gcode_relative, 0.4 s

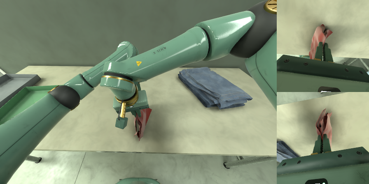R 379 3 965, 9 -22 -97, -7 97 -23, 4. L 521 -1 944, -19 -22 -96, 7 -97 21, 4. Base. Head 0 46. Camera 175 0 1307, 70 0 -72, 0 -100 0

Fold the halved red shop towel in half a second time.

T1 G91 G1 X2.3 Y46.8 Z-34.7 A-1.3 B-1.5 C0.2 S2.1
T2 G91 G1 X1.7 Y47.5 Z-30.9 A-2.4 B-1.1 C0.3 S6.2
